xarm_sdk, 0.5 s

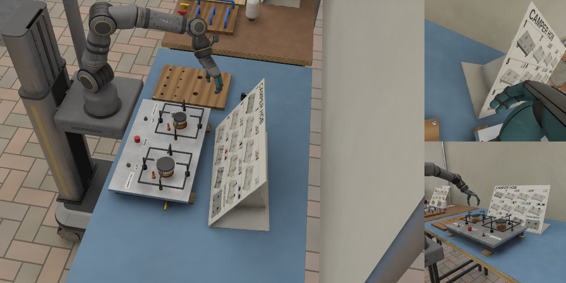R 497 22 126, 0 0 -100, 64 -77 -1, 51, tips 13 8 104, 20 71 105, 6 71 105. Base. Camera 669 -1190 1229, -9 65 -76, 99 17 3
arm.set_servo_cartesian([496.7, 21.8, 126.2, -179.7, 0.1, 40.0])
arm.set_gripper_position(536)
arm.move_thumb(12.5, 7.6, 104.2)
arm.move_index(19.9, 71.0, 105.4)
arm.move_middle(5.9, 70.9, 105.4)
base.move(0.0, 0.0, 0.0)

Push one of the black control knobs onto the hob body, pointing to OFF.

arm.set_servo_cartesian([560.3, 85.1, 104.0, -180.1, 0.0, 38.8])
arm.set_gripper_position(558)
arm.move_thumb(12.5, 6.6, 104.2)
arm.move_index(19.9, 71.7, 105.4)
arm.move_middle(5.9, 72.9, 105.4)
